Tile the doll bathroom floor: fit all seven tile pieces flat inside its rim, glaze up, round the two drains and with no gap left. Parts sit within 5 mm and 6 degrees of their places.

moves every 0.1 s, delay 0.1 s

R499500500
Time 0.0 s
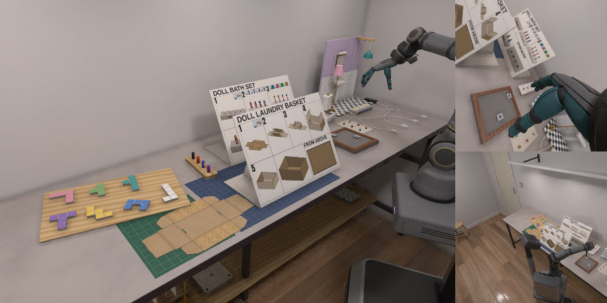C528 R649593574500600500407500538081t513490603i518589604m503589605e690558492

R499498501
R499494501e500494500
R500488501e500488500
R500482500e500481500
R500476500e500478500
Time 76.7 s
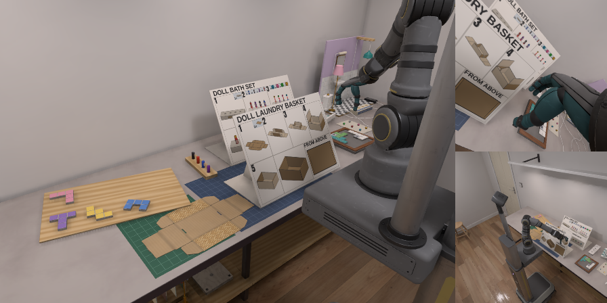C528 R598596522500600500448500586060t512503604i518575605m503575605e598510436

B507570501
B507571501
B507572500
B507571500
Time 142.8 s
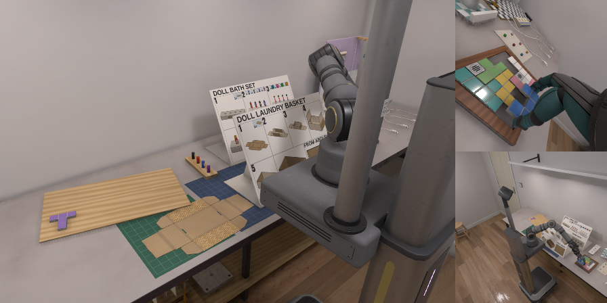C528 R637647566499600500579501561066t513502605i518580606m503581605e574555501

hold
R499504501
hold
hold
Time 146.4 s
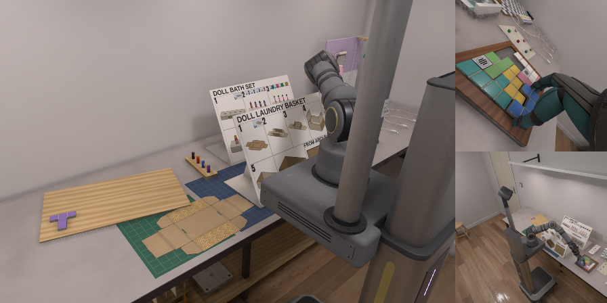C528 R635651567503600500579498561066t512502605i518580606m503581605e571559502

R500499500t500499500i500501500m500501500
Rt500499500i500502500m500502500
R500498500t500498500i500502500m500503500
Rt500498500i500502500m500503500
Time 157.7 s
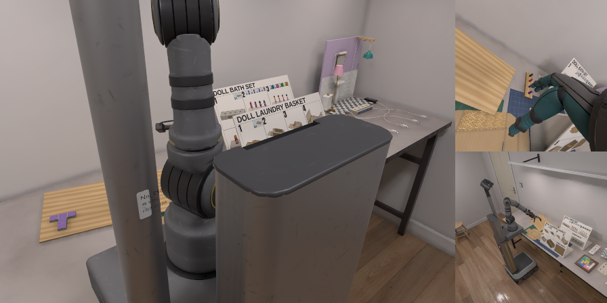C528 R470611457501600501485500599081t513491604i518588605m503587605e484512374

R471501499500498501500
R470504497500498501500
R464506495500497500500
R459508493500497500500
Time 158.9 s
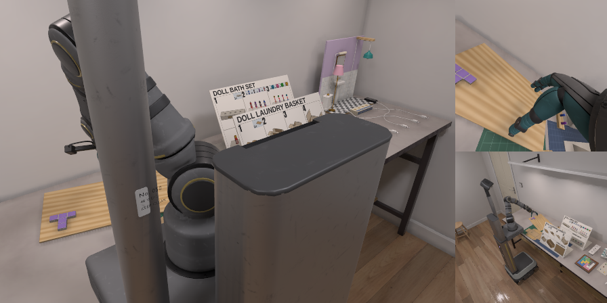C528 R411621444501600500472500596081t513491604i518588605m503587605e449523368

R427519482500494501500
R433525484500495501500e467534497
R444539488500495501500
R458551492500495501500
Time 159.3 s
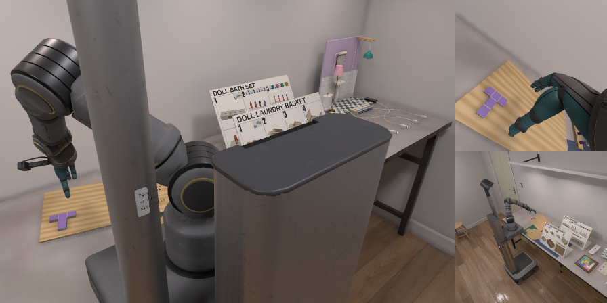C528 R386631437501600500466500594081t513491604i518588605m503587605e436536366

R476552495
R490543498
R499527500
R501516501
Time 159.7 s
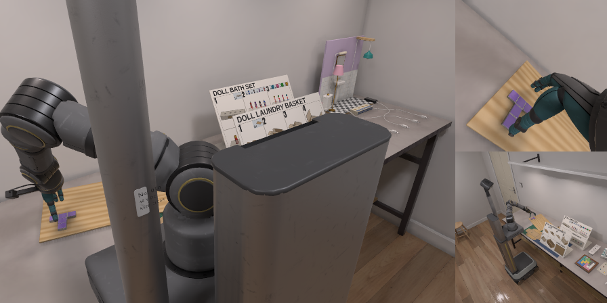C528 R380647435500600500463500593081t513491604i518588605m503587605e429548368

R501508501
hold
R501501501
hold
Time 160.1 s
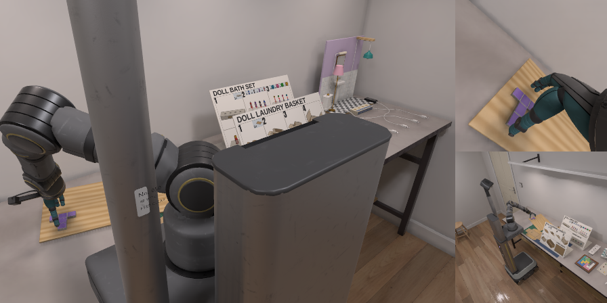C528 R380649435500600500463500593081t513491604i518588605m503587605e428549368

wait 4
R501499500
R502499500
hold
R501499501
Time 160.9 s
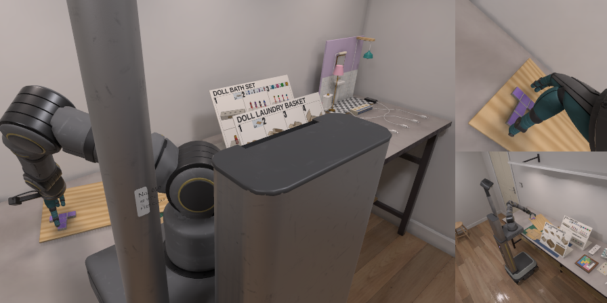C528 R380649435500600500463500593081t513491604i518588605m503587605e428549368

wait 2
R504502499500499500500
R507506498
R506511498
R503514499
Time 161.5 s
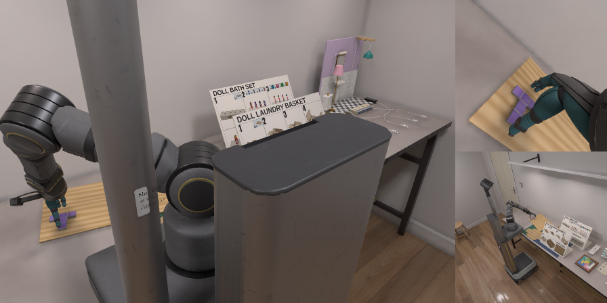C528 R381650435500600500462500593081t513491604i518588605m503587605e428550367

R501513500
R501509500
hold
hold
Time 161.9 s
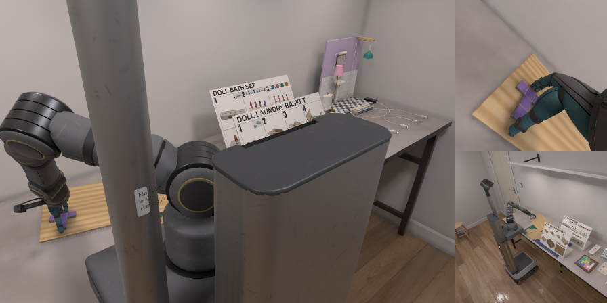C528 R382655434500600500462500593081t513491604i518588605m503588605e427552368

hold
R500499501t500504501i500493501m500495500
R500498501
Rt500506500i500493500m500494500
Rt500505500i500496500m500495500
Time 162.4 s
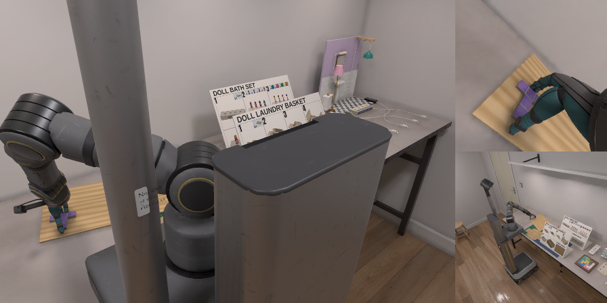C528 R382655435500600500462500593076t513494605i518581606m503584605e427552368

Rt500504500i500496500m500495500
Rt500505500i500495500m500495500
Rt499500500i500499500m500495500
R501499500t500502500i500499500m500499500
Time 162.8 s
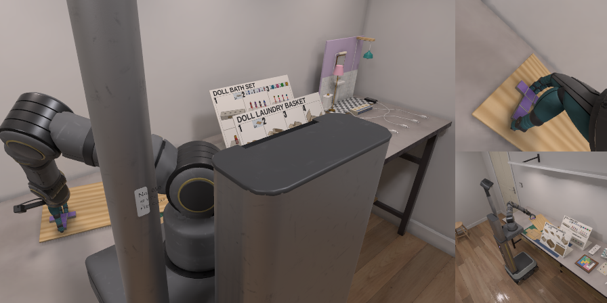C528 R382654435500600500462500593069t513497604i518578605m503578605e427552368

Rt500508501i500497500m500499500
Rt501514501i500493500m500498500
Rt500515501i500492501m500496500
Ri500491501
R501496501t500514501i500490501m500494500
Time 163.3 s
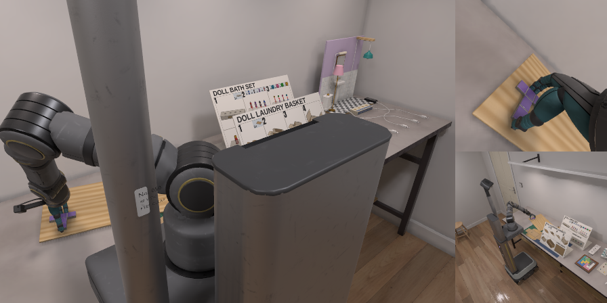C528 R382654434500600500462500593067t513499604i518578605m503579605e427552367

R501491501
R500483500t501514501
R500474500
R500462500500499500500
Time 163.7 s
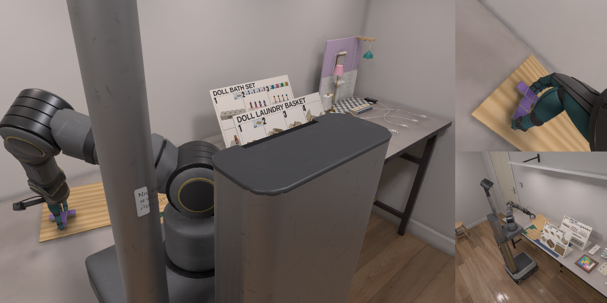C528 R382650434500600500462500593066t513499604i518577605m503578605e429548367

R501451501500498500500
R501441500500498500500
R501434500500498500500
R503432501500497500500
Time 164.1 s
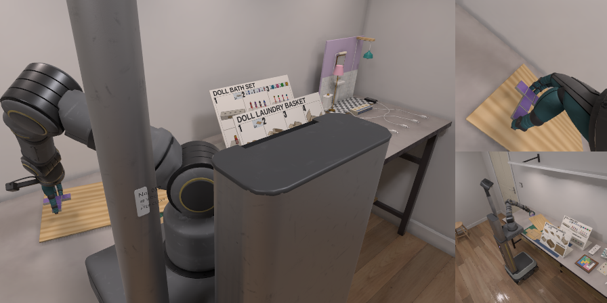C528 R382632434500600501460499592066t513499605i518577605m503578605e437535365

R505432504e534464502
R510434509500497499500
R516435514
R525438518500497499500
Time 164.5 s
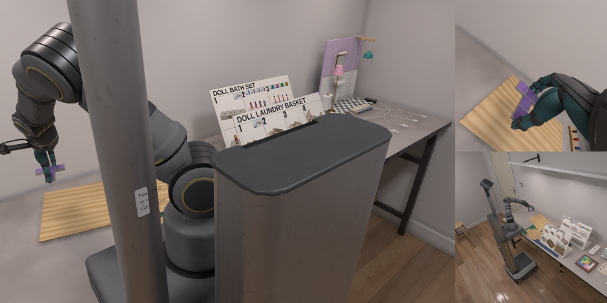C528 R384608436500600501457499590066t513499605i518577605m503578605e450523366

R532441520499497500500
R537444522499497500500
R540446523
R540447524500498500500
